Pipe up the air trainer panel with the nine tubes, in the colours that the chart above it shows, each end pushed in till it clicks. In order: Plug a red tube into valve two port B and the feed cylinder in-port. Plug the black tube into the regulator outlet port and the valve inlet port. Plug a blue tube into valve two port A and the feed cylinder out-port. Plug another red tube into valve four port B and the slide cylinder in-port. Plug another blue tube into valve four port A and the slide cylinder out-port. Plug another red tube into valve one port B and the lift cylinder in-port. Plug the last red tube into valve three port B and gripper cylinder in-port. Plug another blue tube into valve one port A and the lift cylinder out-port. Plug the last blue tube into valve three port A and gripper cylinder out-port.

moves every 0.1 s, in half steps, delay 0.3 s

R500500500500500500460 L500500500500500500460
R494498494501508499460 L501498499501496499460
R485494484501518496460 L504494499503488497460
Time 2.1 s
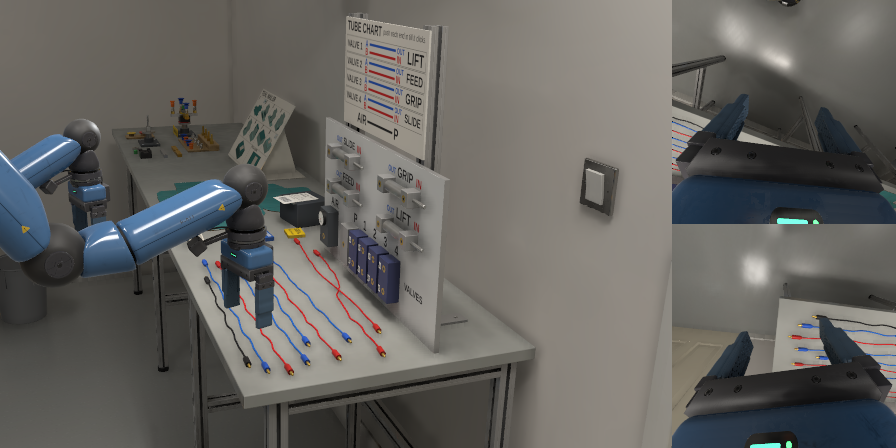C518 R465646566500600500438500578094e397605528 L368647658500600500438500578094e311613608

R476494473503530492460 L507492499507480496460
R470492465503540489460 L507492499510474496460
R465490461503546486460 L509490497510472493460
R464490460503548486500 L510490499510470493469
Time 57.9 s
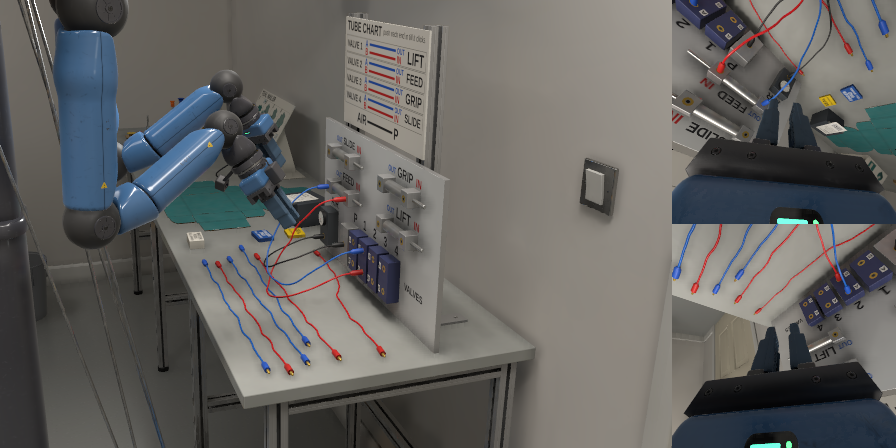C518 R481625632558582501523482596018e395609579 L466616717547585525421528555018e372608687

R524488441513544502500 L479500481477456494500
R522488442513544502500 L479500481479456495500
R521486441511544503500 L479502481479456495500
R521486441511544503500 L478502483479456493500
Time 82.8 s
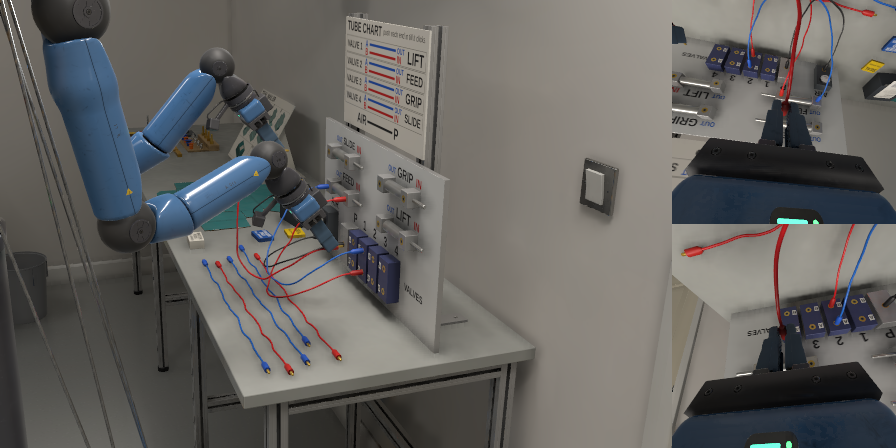C518 R502641638554582520465500594010e413607572 L470600689553582520465500594011e381607665

R545570518 L520504509
R536556515 L515502507
R527540510 L508500503
R520528509
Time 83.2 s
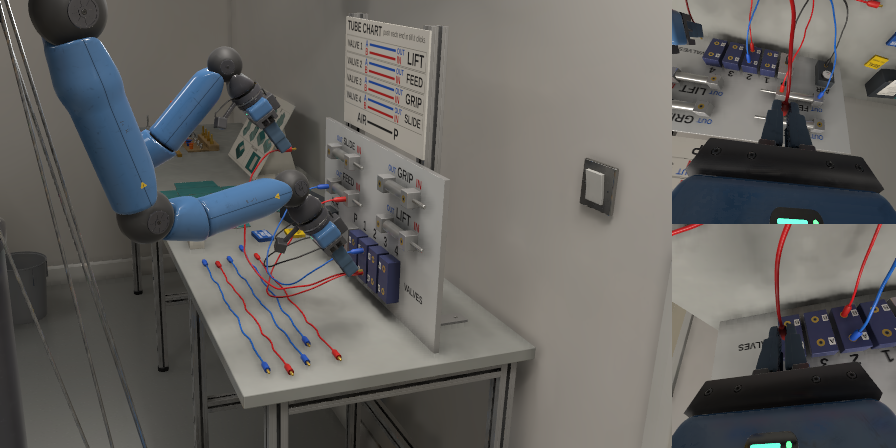C518 R513656642554582520465500594010e421604578 L473600691554582520465500594011e385606666

R514520506
R508510503 L499498499
hold
R500500500
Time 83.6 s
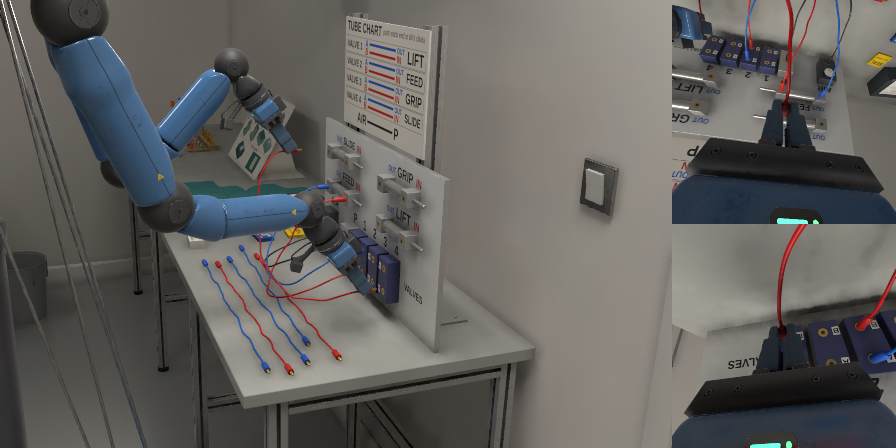C518 R520666645554582520465500594010e428601583 L476600692554582520465500594011e387605666

hold
hold
hold
R499498501
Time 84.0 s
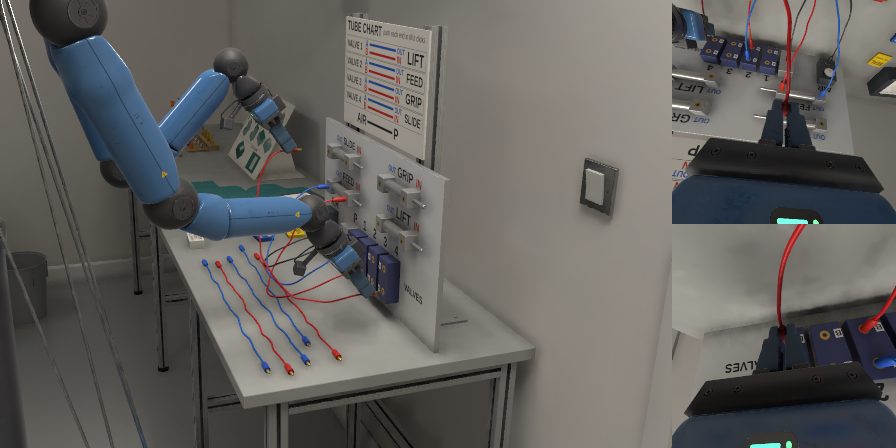C518 R521668645554582520465500594010e429600584 L476600692554582520465500594011e387605666

hold
hold
hold
hold
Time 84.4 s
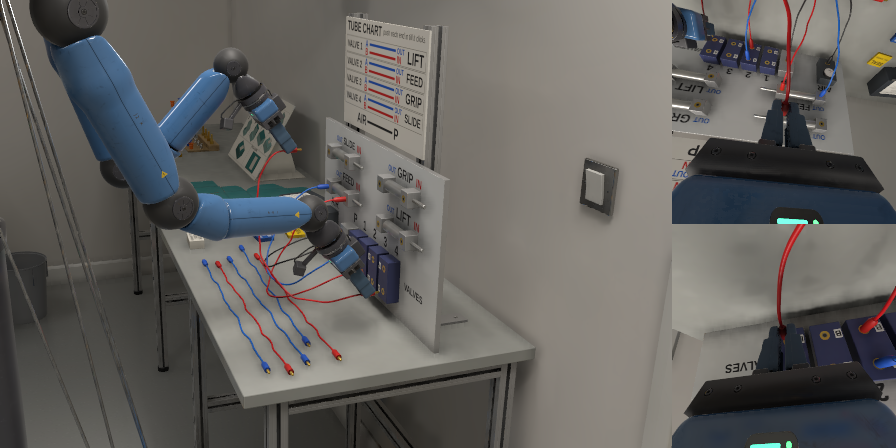C518 R521668645554582520465500594010e429600584 L476600692554582520465500594011e387605666

hold
R506500503
R511500506
R514500506
R515500505
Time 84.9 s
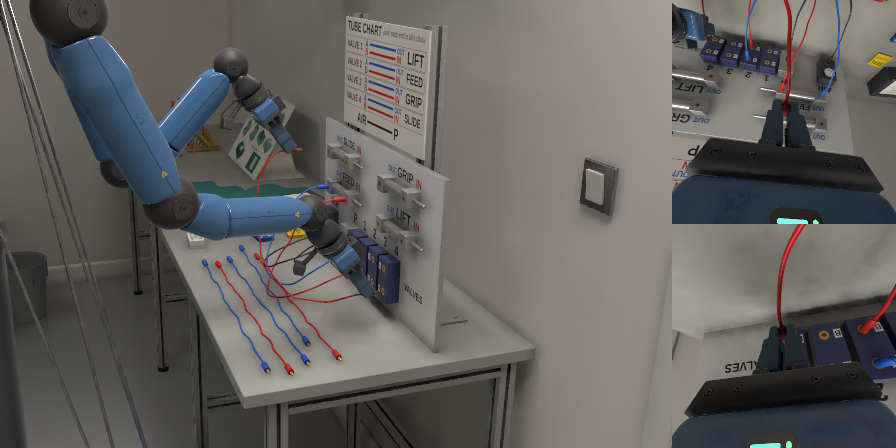C518 R521668645554582520465500594010e429600584 L476600692554582520465500594011e387605666

R517498506
R518496507501500499500
R522496509501500496500
R525496509
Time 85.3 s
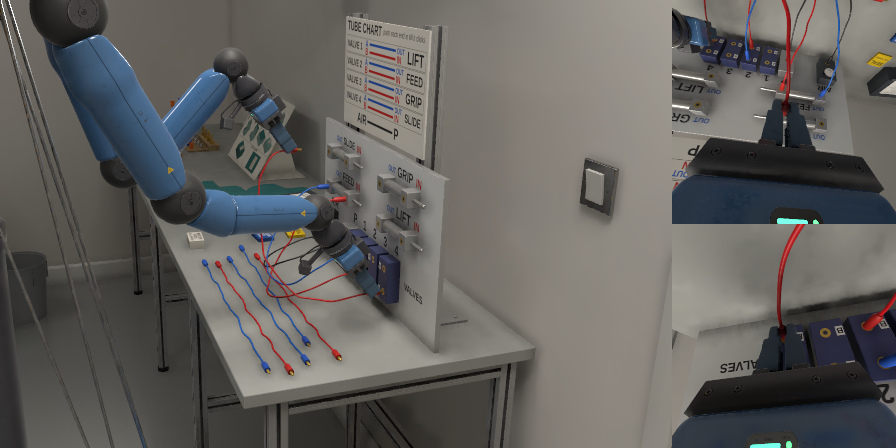C518 R524668647554582520465500594010e432599586 L476600692554582520465500594011e386605666

R525496509
L504502501
R517496506503500494500
hold
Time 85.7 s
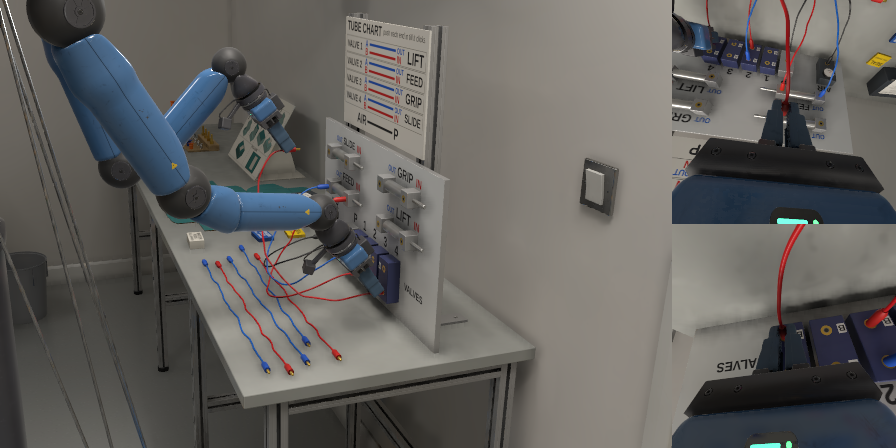C518 R526668647553582520465500594010e435597588 L475600692554582520465500594011e386605666

hold
R510496504503500497500
R504498501501500499510
R504498501500500500508
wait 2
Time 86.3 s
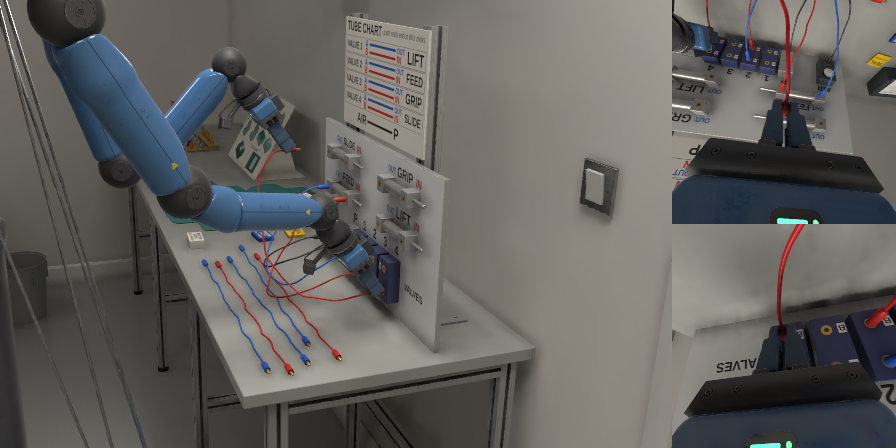C518 R526668647553582520465500594010e435597588 L475600692554582520465500594011e386605666

R500498500
R492482497
R479462493 L504500501
R466446488 L510500504
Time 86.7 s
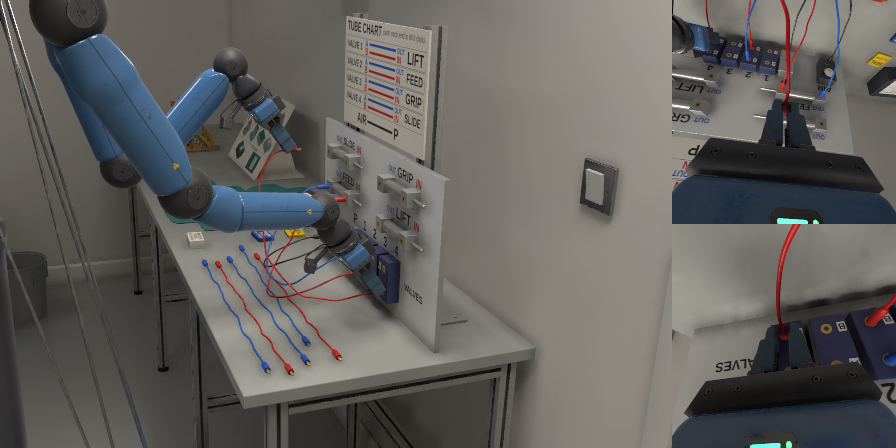C518 R526668647553582520465500594018e435597588 L476600692554582520465500594011e387605666

R458434485 L518498507
R448418481 L528500512
R440408478499500501500 L538502513
R437414475 L542506515
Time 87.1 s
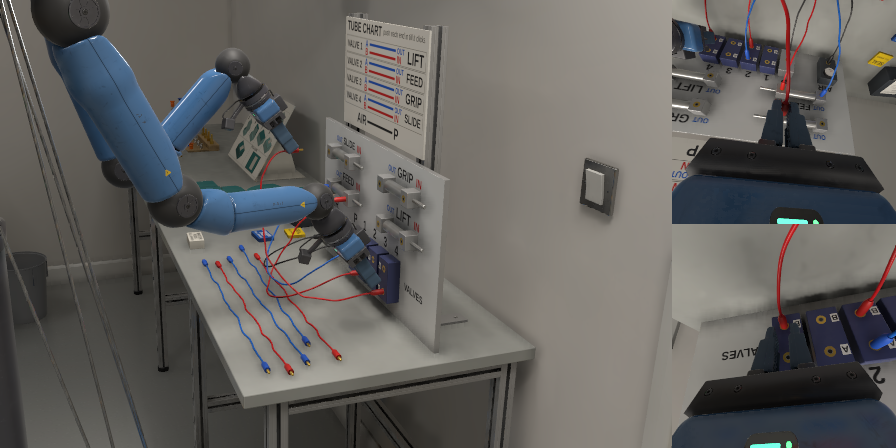C518 R522660646553582520465500594018e430600584 L477600693554582520465500594011e387605666

R434426472 L541508516
R430448468 L535512513
R426470463 L531514512
R426486460 L527518510
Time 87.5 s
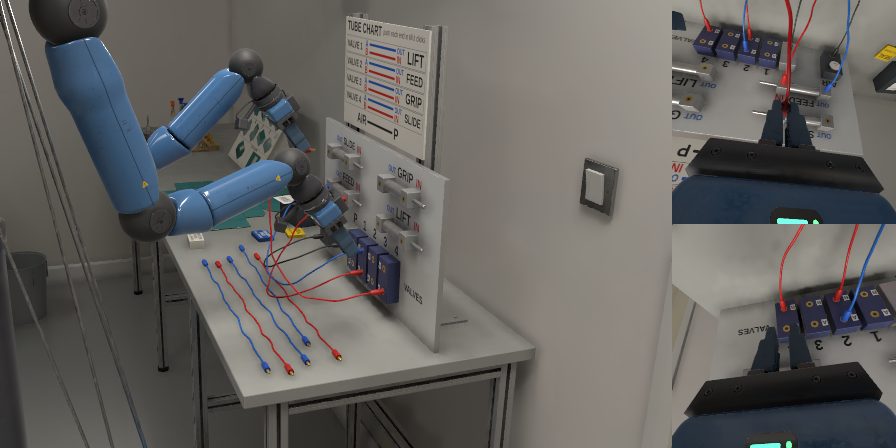C518 R509641641553582520464500593018e419605577 L485601695553582520465500594010e393603668

R426492460 L527518510
R431496463501502499500 L525518509
R443498469 L525518509
R465498481500500500500 L525516509
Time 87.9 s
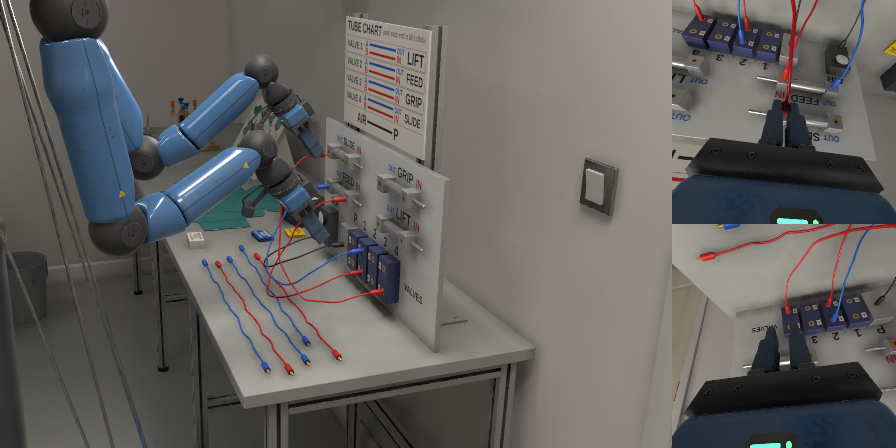C518 R493633633553582520464500593018e408608568 L492605698553582520465500594010e397601670

R485500493 L522512509
L518506507
L514502506
L514498506
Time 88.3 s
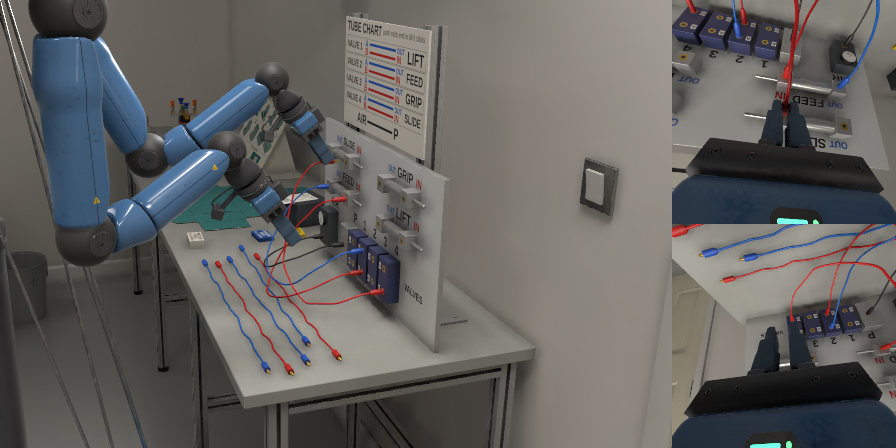C518 R481632627554582520465500594018e399609558 L498609700554582520465500594010e400600671

L515498505
L515498505
L518498507500500497500
L522498509501500496500
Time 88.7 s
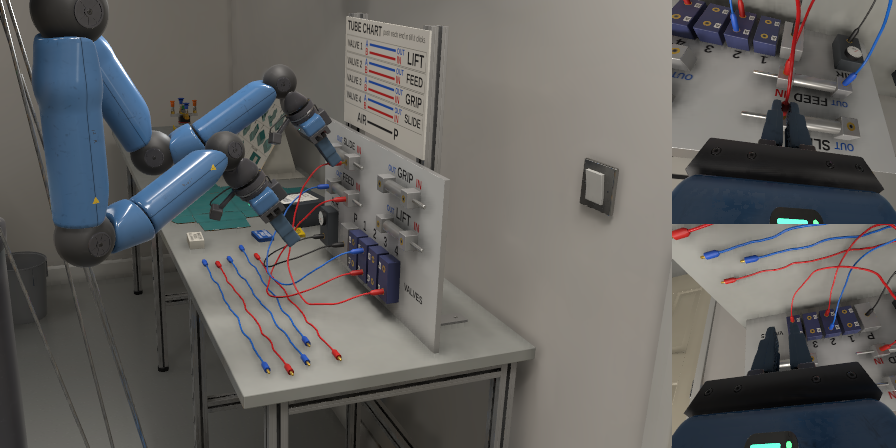C518 R481632627554582520465500594018e399609558 L502610702554582520465500594010e402599671

L524496510503500494500
L524496510
hold
hold
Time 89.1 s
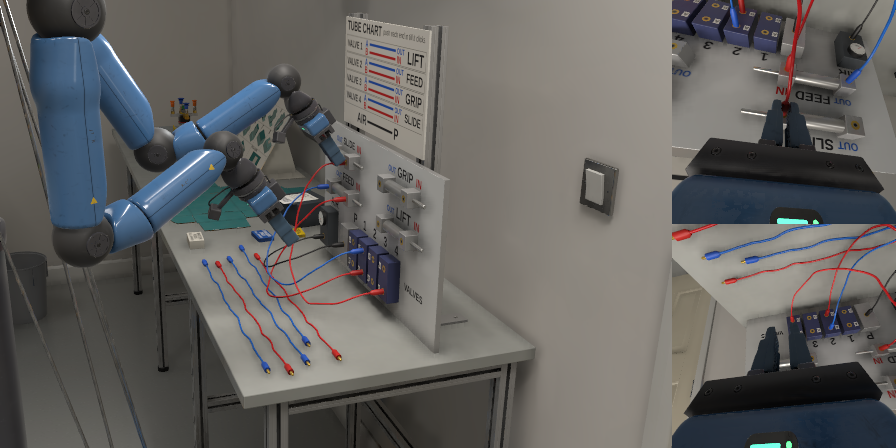C518 R480632626554582520465500594018e399609558 L504610703553582520465500594010e404597672

hold
hold
R508504503
R511506503
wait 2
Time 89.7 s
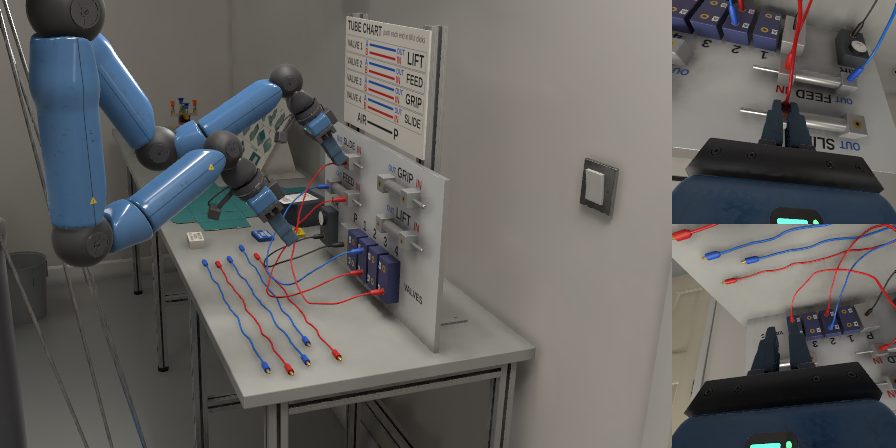C518 R480632626554582520465500594018e399609558 L505610703553582520465500594010e405597672

L515496507
L510498504501498496500
L504498501501498499510
L501498501500500500508
hold
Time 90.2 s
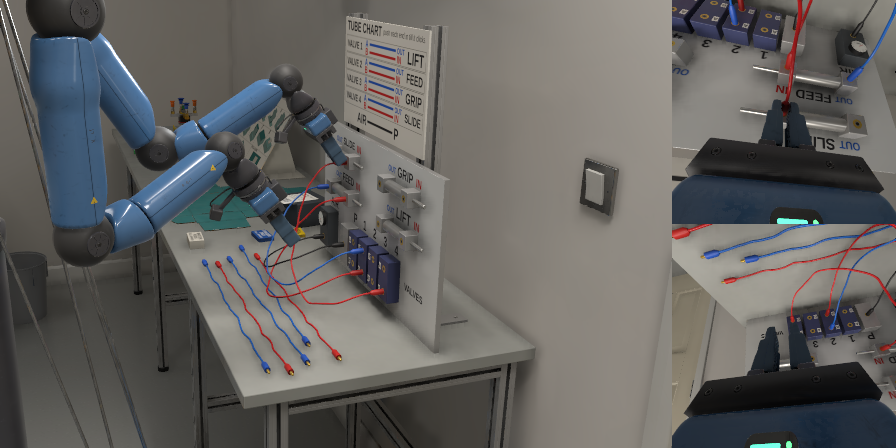C518 R481632626554582520465500594018e399609558 L505610703553582520465500594010e405597672

hold
L499498499
L489484494
L475468491
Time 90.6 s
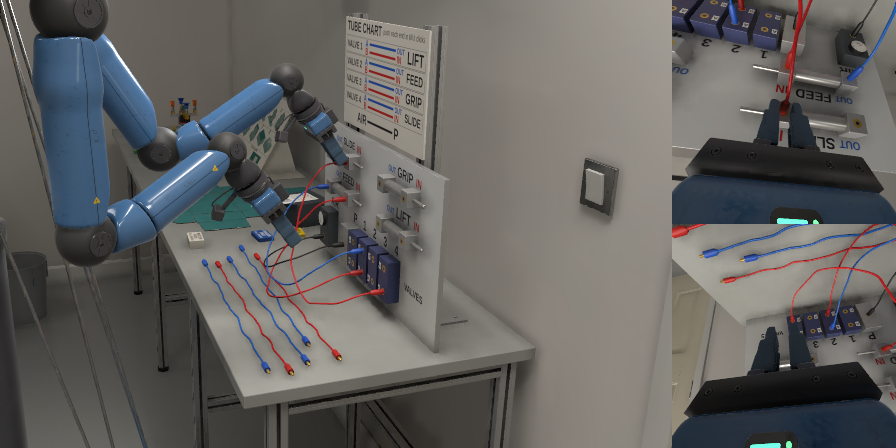C518 R482633627554582520465500594018e399609558 L505609703553582520465500594020e405597672

L455464482
L435470476
L411476477500496500500
L393482481499488501500
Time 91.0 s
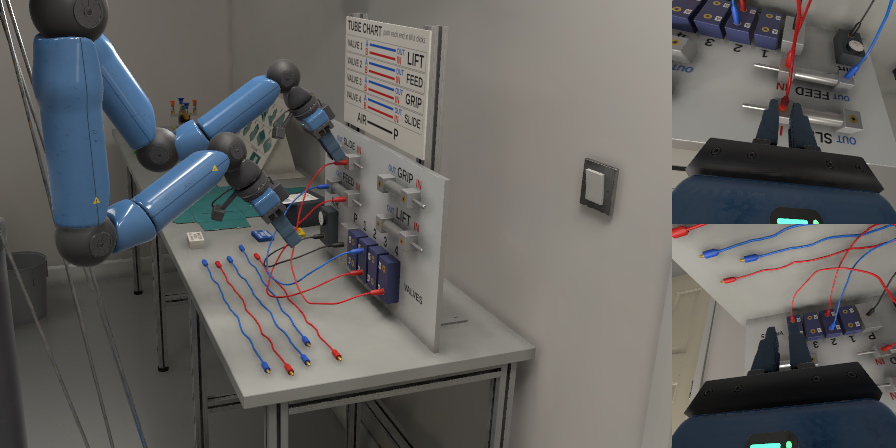C518 R482633627554582520465500594018e399609558 L503607703553582520465500594018e404598672

L383490494497480500500
R500498500500502500500 L382498508496472499500
R503500497503512503500 L389510526493462501500
R506502494507524504500 L403522543493456504500
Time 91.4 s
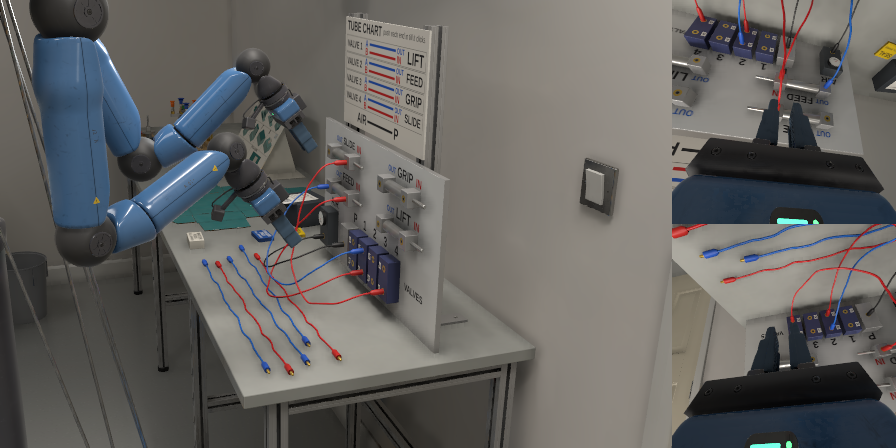C518 R482633627554582520465500594018e399609558 L484600697553582522461500592018e393603669

R507504490508536506500 L425532552493454504500
R507506487510544507500 L445538556493454504500
R507506487511546506500 L461542557493456504500
R509504489511546506500 L471540556496460504500
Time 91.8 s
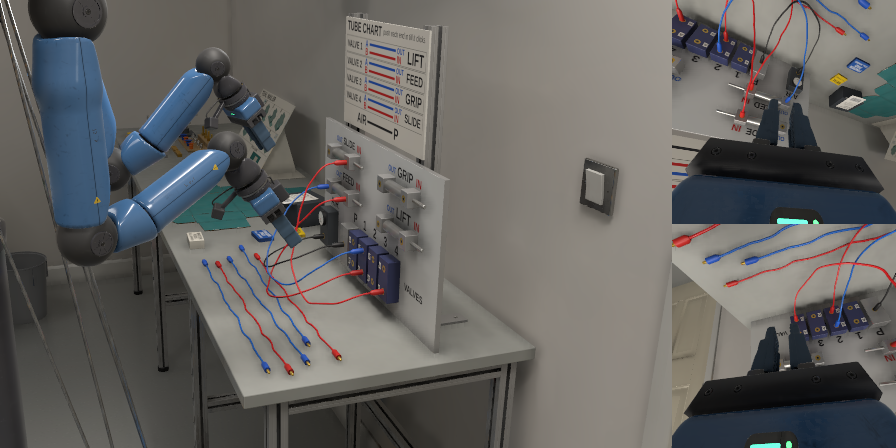C518 R482633626554582517474497597018e400609559 L460602702546583531438504579018e377607665

R507504487510548507500 L475538555496462504500
R506504486510548507500 L478538552494462503500
R507504487511546506500 L479538551494464503500
R506506489511546506500 L479538551494464503500
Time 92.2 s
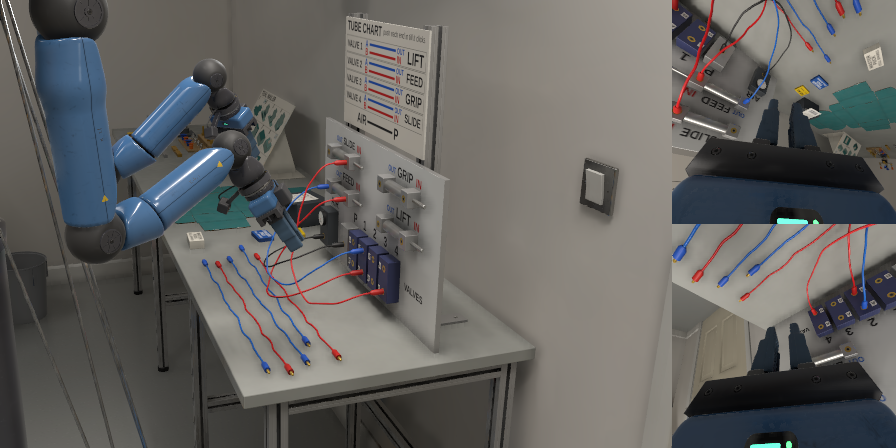C518 R484634623554584505509488599018e403609563 L450611715532586540416506554018e373608665

R504504487511546506500 L481538552494464503500
R504504487513546507500 L481538552494464506500
R506506489511546509500 L481540549494464506500
R506510489508546509500 L479540548494464503500
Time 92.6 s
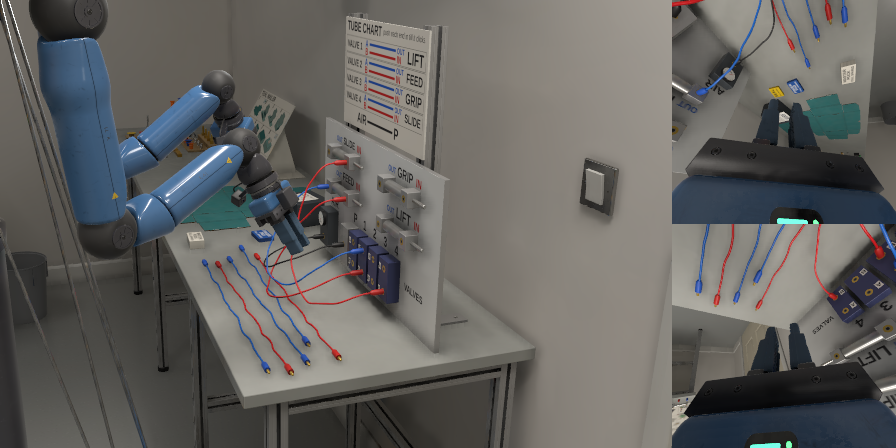C518 R485635620549587494544481588018e406608567 L445620726518589543404506528018e375608667

R506512489508546509500 L479544548494464503500
R503518489507546510500 L481550549494466503500
R502532490501544513500 L482564548494468503500
R504548493494540517500 L485576539496470504500
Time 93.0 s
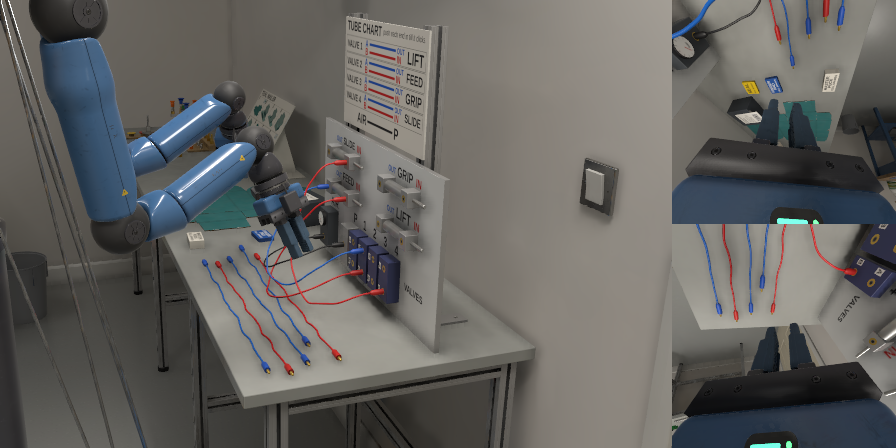C518 R487637618540590485573478565018e411607571 L441629738503591541400503500018e379607672

R504572496487524521500 L494588525499482501500
R503590500483508519500 L504596510
R503590500487500512500 L508592503
R504582501496498507500 L511582500
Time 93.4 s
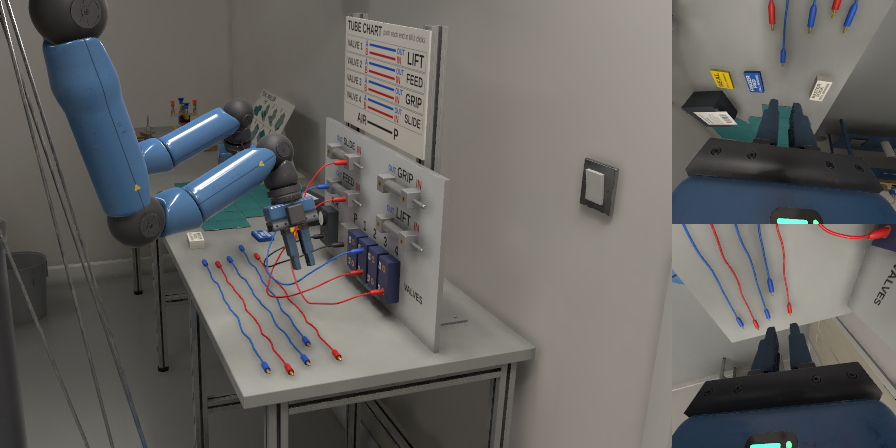C518 R488644616524594474592486536018e417606576 L437643748490593536403500474018e382605677

R504566501 L511564500
R504548501 L508546500
R501526501 L506528500
R500512500500500500500 L503514500
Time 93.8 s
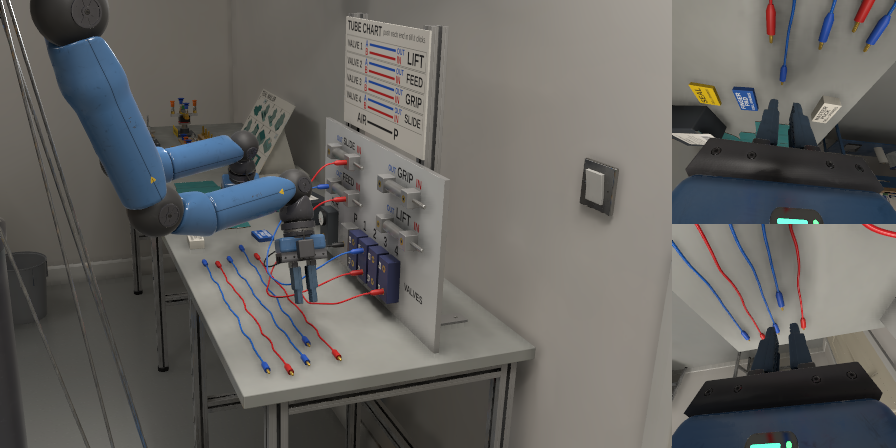C518 R489664616512593465594500533018e423603582 L438663750489593536404500472018e383605678

L501504501500500500500
R500500500 L500500500
R500500500
hold
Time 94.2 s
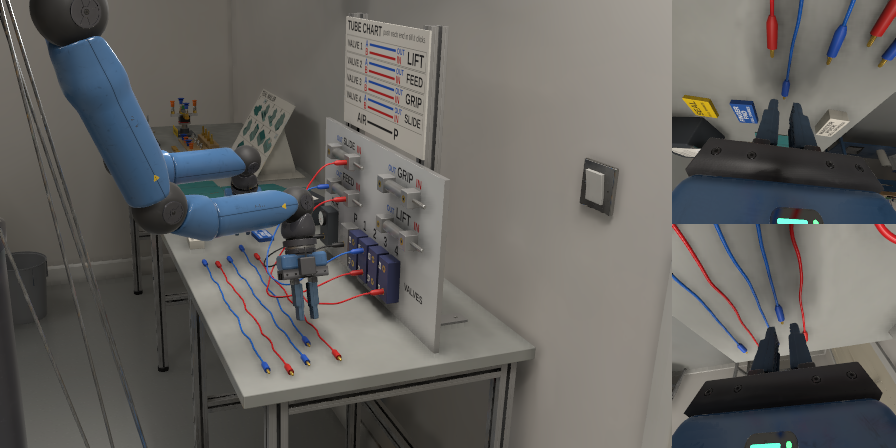C518 R489671616512593465594500533018e425602583 L440671750490593536404500472018e385604679

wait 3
R497498500
R493498498
R494498497
hold
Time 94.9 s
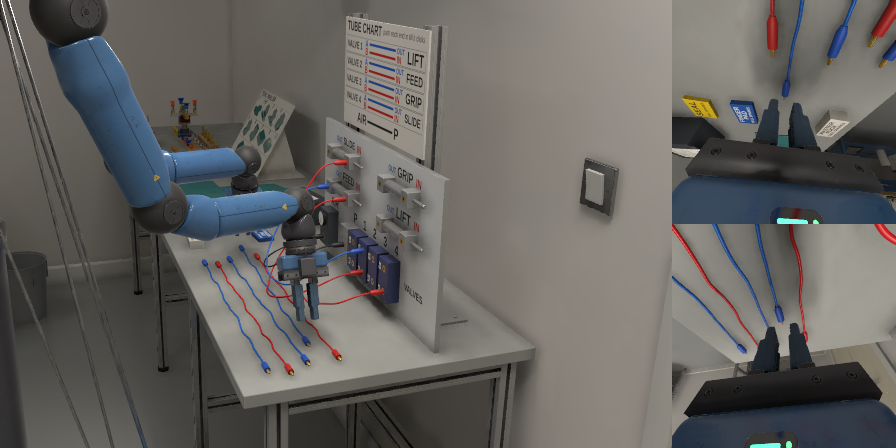C518 R489671616512593465594500534018e425602583 L440671750489593536404500472018e385604679

hold
R500508500492500497500 L500510500508498503500
R499518499483500494500 L500520503517496506500
R500526497478500491500 L500526503521492507500
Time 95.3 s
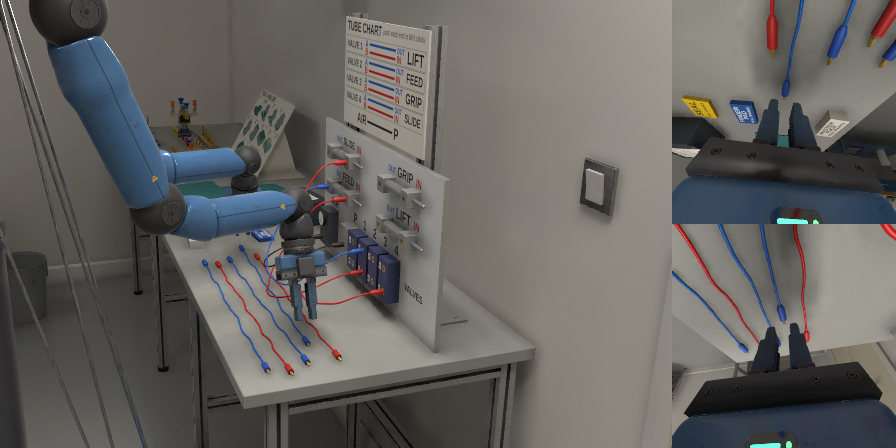C518 R488671616512593465594500534018e424603582 L440671750489593536404500472018e385604679

R501528496476498490500 L500528503524492508500
R500526497482498493500 L500528500521496505500
R499524499487500496500 L500524500513498502500
R499522499 L499522501506498500500
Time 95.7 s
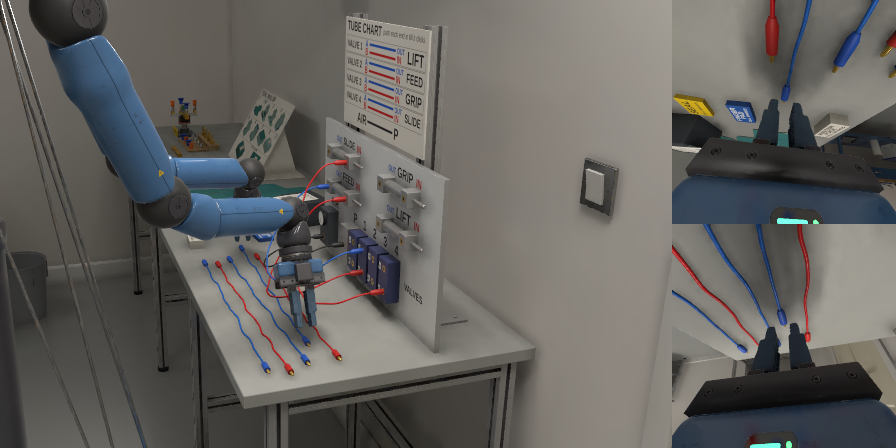C518 R488676615517587453594500534018e426601586 L440676751483587547405499468018e386604678

R499520499 L499520501
R499512499 L499514499
R500504500
hold
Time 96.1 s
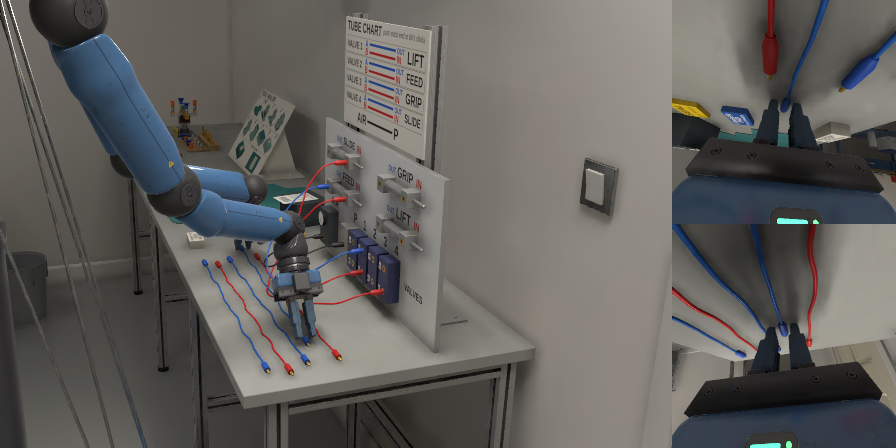C518 R488681615520582446594500534018e429597593 L440681751481582554406500466018e389603678

L500502500499500501500
R500502500500500500482 L500502500499500501482
hold
hold
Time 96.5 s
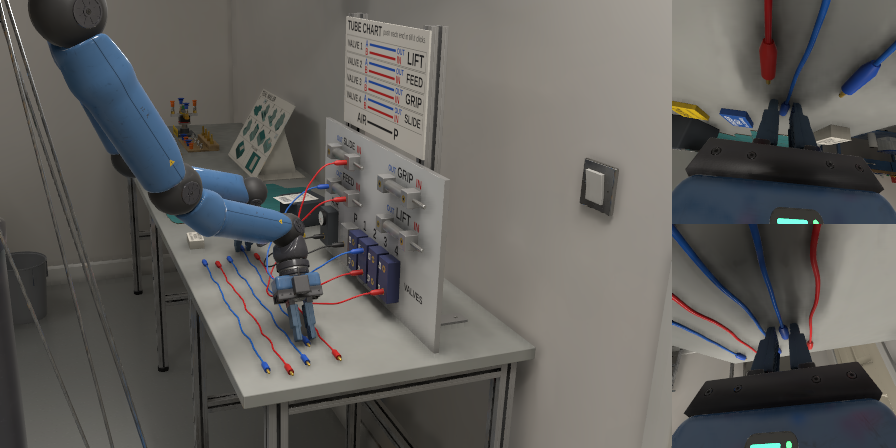C518 R488682615520582446594500534018e430597593 L439682751481582554406501466018e389603679

hold
hold
hold
hold
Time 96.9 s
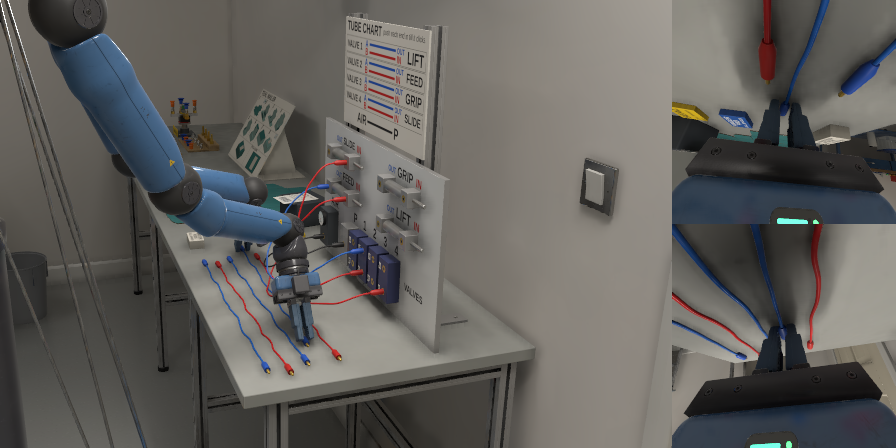C518 R488682615520582446594500534011e430597593 L439682751481582554406500466011e390603679

hold
R493478498 L493478496
R485452495 L483452491
R470436490 L466436485
R458428485499498499500 L452428479
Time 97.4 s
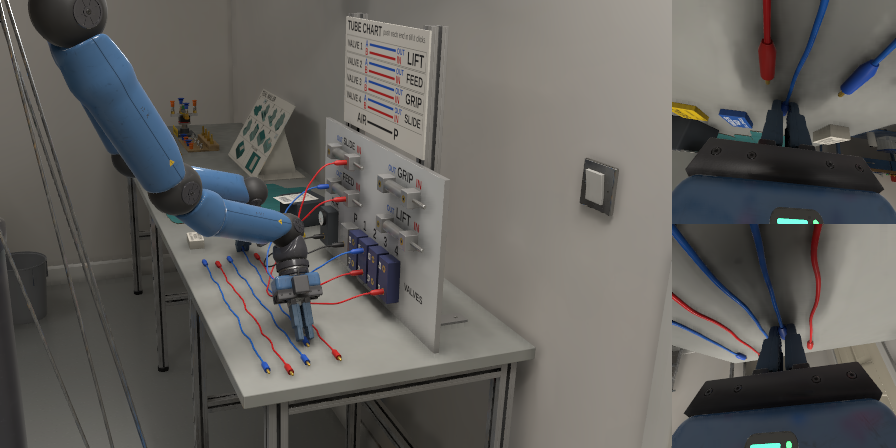C518 R488681615520582446594500534010e430597593 L439682751481582554406500466010e390603679

R449422482499490499500 L447416471501508501500
R452418482499480501500 L453406460501520501500
R470424490499468501500 L478406454500534500500
R490432498497456500500 L505408453500544503500
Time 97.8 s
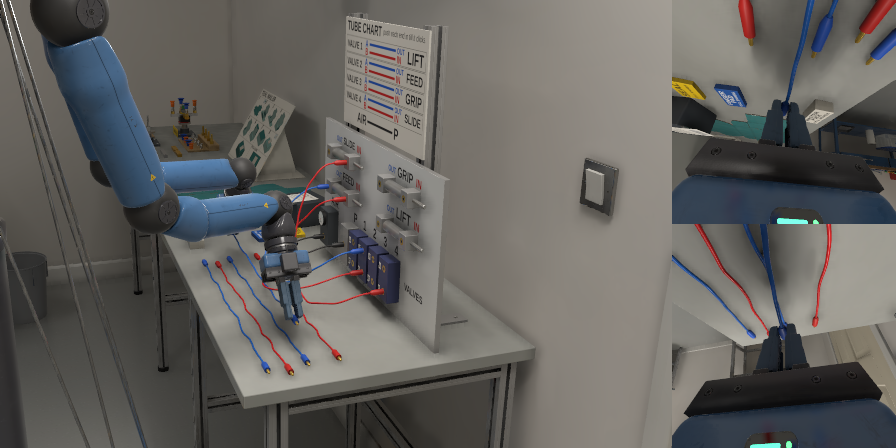C518 R481667613522582447593499536010e420603584 L432667747482582554405500467010e379607672

R501438504497450500500 L519412454500548503500
R505442509499450501500 L524416452500550500500
R508446511500450500500 L526418455500550500500
R510448513499450499500 L526420458500550500500
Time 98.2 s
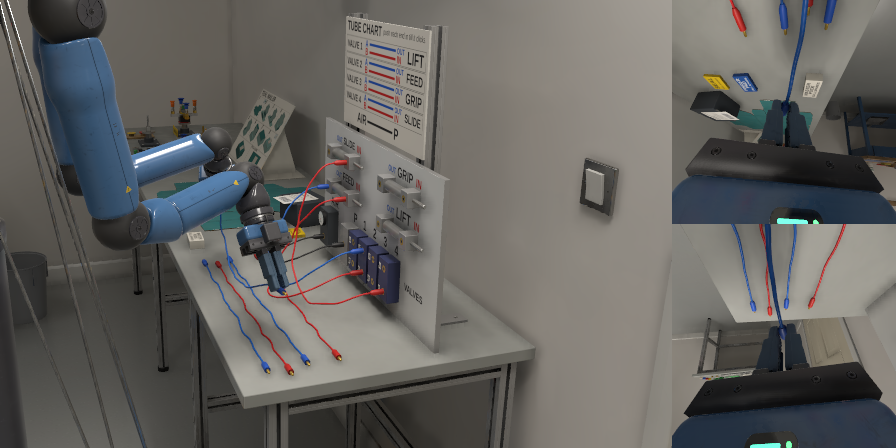C518 R476651611535582455580499560010e410607574 L429646737497582557400500495010e365609662

R514454517499450499500 L529424461500550500500
R519460523500450500500 L533426462500550500500
R525466529500450500500 L537432470500550500500
R532472536500450500500 L541438477500548500500
